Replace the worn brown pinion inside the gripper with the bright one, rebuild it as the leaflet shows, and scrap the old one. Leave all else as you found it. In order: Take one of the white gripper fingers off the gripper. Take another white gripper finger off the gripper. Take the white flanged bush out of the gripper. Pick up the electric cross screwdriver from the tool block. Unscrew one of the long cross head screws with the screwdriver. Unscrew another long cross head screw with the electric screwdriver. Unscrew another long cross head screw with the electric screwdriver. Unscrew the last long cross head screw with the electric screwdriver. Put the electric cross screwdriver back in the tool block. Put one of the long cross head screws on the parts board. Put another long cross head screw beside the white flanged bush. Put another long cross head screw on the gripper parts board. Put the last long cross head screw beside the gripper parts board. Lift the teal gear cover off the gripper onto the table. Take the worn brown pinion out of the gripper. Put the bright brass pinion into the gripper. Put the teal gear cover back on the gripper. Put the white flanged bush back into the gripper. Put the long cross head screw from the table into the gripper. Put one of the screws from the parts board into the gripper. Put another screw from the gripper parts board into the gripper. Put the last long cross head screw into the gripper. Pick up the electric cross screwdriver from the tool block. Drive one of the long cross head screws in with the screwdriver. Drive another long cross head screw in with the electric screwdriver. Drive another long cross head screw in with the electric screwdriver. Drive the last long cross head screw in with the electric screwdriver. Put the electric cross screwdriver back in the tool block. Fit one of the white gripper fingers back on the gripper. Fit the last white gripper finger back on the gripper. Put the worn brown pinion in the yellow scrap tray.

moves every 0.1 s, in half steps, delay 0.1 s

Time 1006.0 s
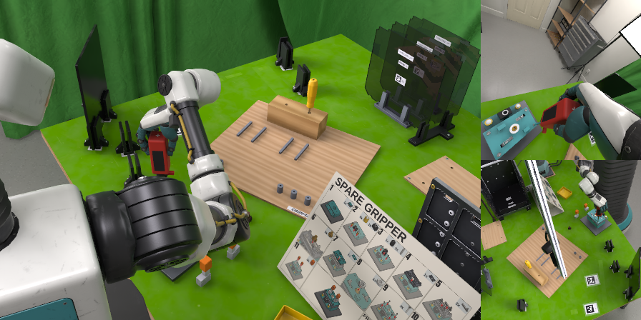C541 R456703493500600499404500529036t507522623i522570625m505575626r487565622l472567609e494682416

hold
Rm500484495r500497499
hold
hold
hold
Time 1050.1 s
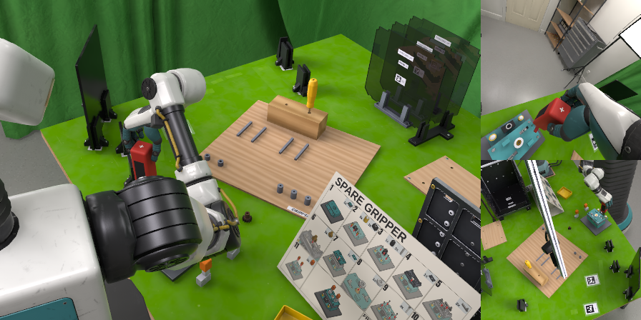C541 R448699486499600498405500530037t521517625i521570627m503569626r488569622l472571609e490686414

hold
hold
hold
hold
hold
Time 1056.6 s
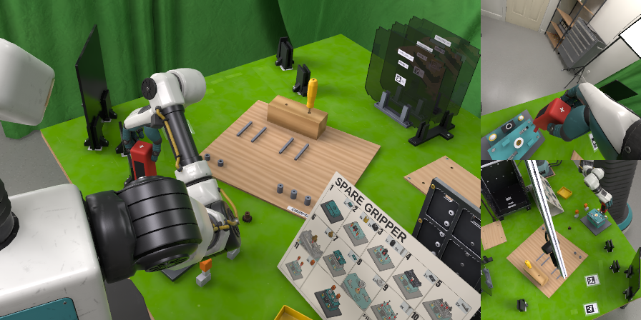C541 R448699486499600498405500530037t521517625i521570627m503569626r488569622l472571609e490686414

hold
hold
hold
hold
hold
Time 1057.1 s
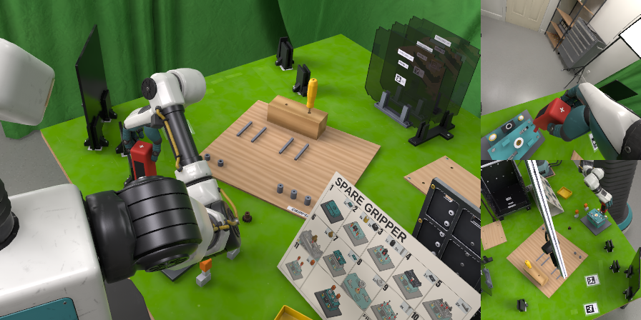C541 R448699486499600498405500530037t521517625i521570627m503569626r488569622l472571609e490686414

hold
hold
hold
hold
hold
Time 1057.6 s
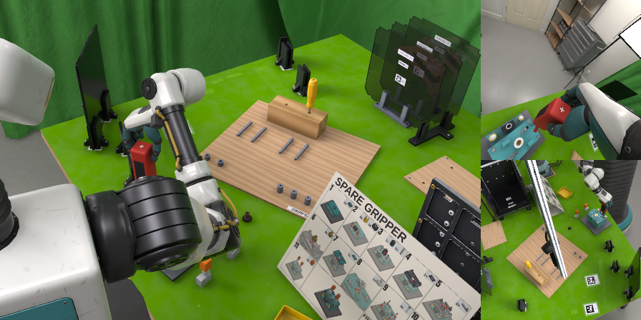C541 R448699486499600498405500530037t521517625i521570627m503569626r488569622l472571609e490686414

hold
Rt494513499i500490498
Rt491520499i500488498m501491497
Rt490521498i500489498m501488495
Rt496523497i499492498m501485494
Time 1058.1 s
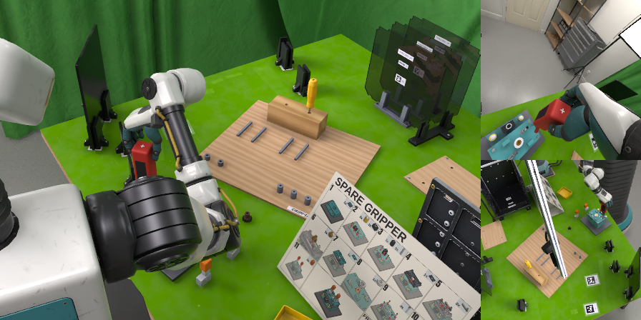C541 R448699486499600498405500530037t515516626i522568626m504569626r488569622l472571609e490686414

Rt505522498i499494499
Rt513521498i499495499
Rt517520498m501484493
hold
hold
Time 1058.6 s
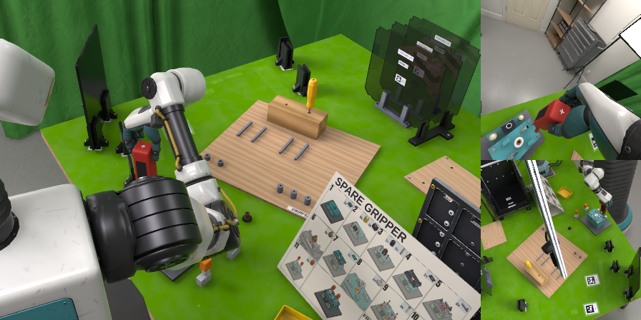C541 R448699486499600498405500531037t521516627i521568627m504567626r488569622l472571609e490685414

hold
hold
hold
hold
hold
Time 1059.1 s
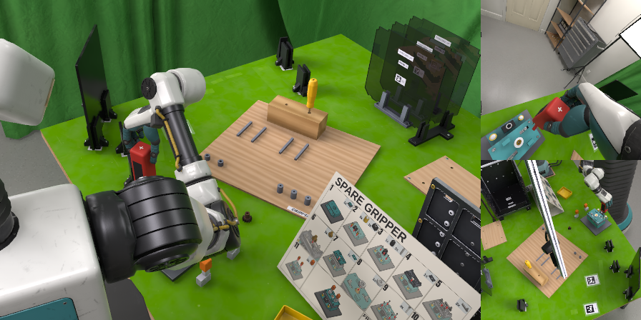C541 R448699486499600498405500530035t528517627i521568627m504565625r488569622l472571609e490686414

hold
hold
hold
hold
hold
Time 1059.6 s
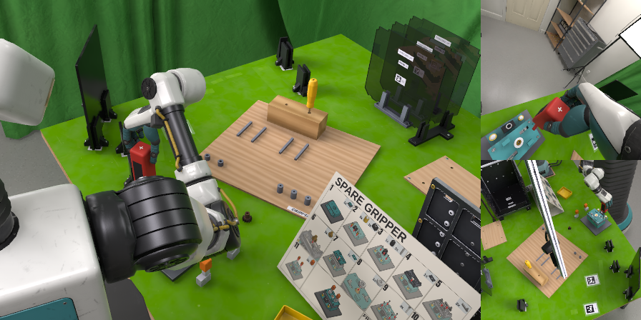C541 R448699486499600498405500530035t528517627i521568627m504565625r488569622l472571609e490686414

hold
hold
hold
hold
hold
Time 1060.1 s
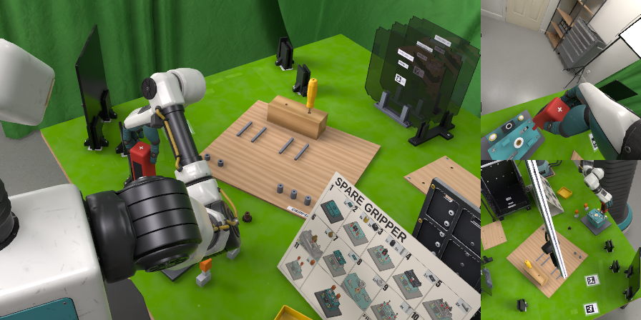C541 R448699486499600498405500530035t528517627i521568627m504565625r488569622l472571609e490686414

hold
hold
hold
hold
hold
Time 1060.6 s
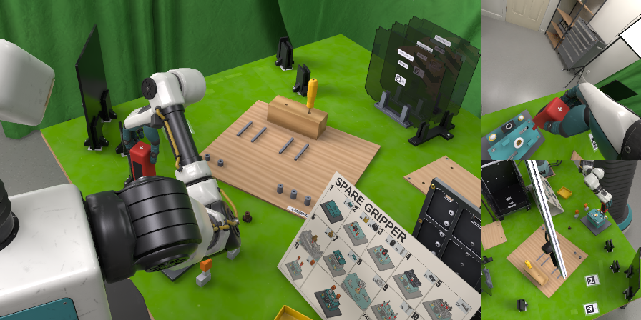C541 R448699486499600498405500530035t528517627i521568627m504565625r488569622l472571609e490686414

hold
hold
hold
hold
hold
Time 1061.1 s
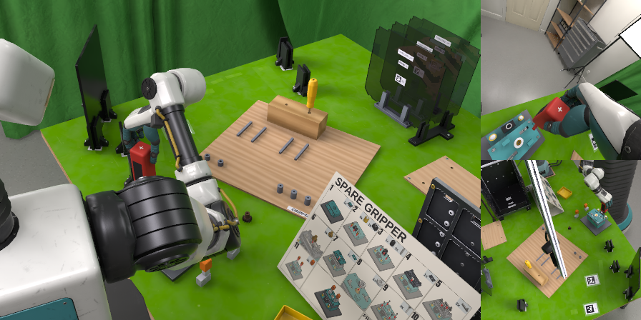C541 R448699486499600498405500530035t528517627i521568627m504565625r488569622l472571609e490686414

hold
hold
hold
hold
hold
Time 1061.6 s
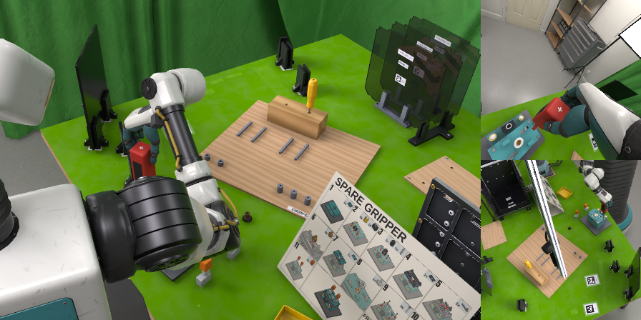C541 R448699486499600498405500530035t528517627i521568627m504565625r488569622l472571609e490686414

hold
hold
hold
hold
hold
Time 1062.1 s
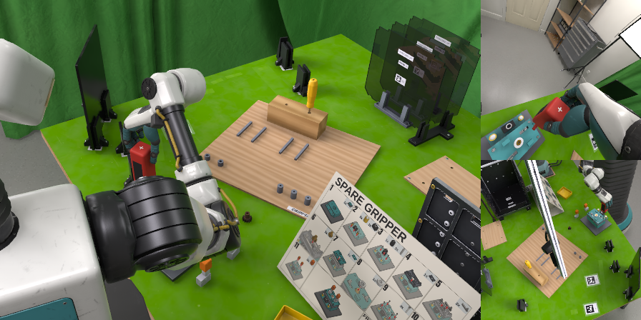C541 R448699486499600498405500530035t528517627i521568627m504565625r488569622l472571609e490686414

hold
hold
hold
hold
hold
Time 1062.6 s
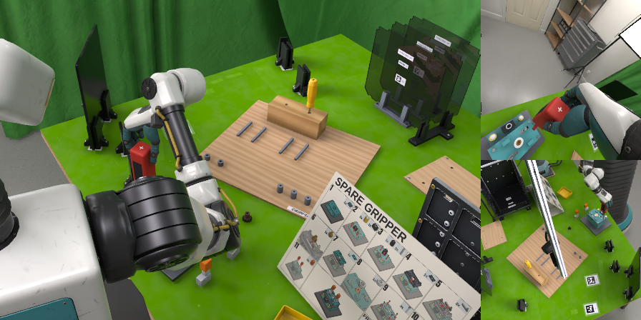C541 R448699486499600498405500530035t528517627i521568627m504565625r488569622l472571609e490686414

hold
hold
hold
hold
hold
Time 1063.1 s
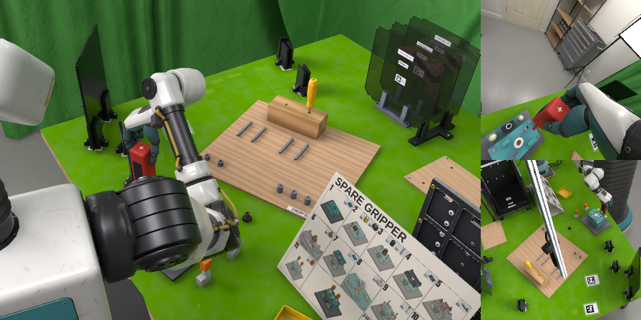C541 R448699486499600498405500530035t528517627i521568627m504565625r488569622l472571609e490686414

hold
hold
hold
hold
hold
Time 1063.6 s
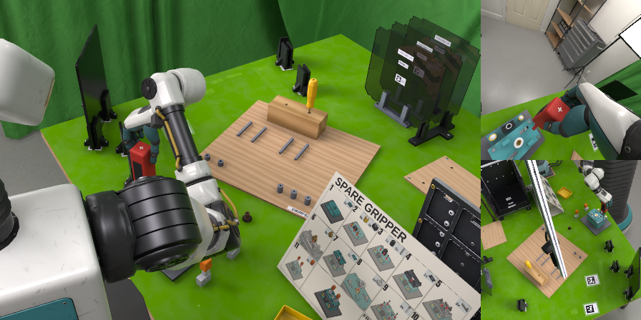C541 R448699486499600498405500530035t528517627i521568627m504565625r488569622l472571609e490686414

hold
hold
hold
hold
hold
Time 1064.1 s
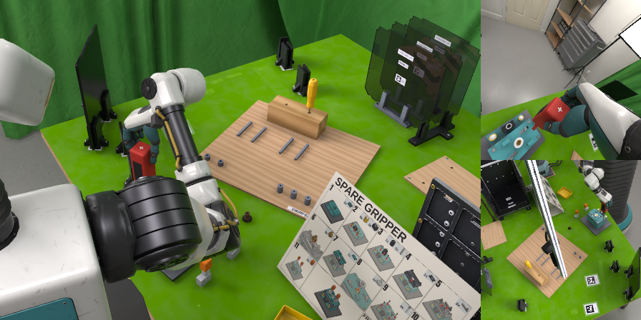C541 R448699486499600498405500530035t528517627i521568627m504565625r488569622l472571609e490686414

hold
hold
hold
hold
hold
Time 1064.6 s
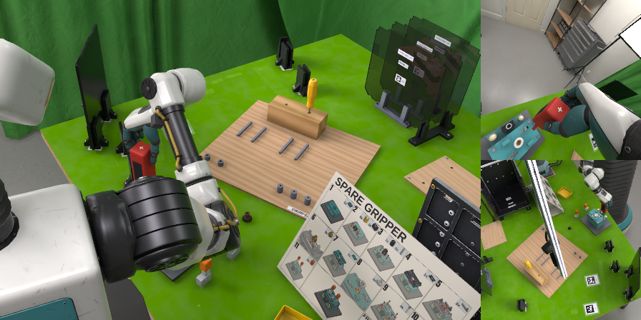C541 R448699486499600498405500530035t528517627i521568627m504565625r488569622l472571609e490686414

hold
hold
hold
hold
hold
